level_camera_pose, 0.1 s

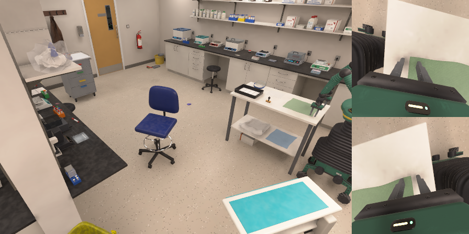R 1824 1244 2224, -3 100 3, 68 4 -73, 39. L 1596 1245 2013, -3 100 3, -68 -4 74, 39. Base. Camera 1261, 0 54 84, 100 0 0
R956811806497600503568504427039 L899811753497600503432496574039 B500500500

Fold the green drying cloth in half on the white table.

R956812806 L899812753
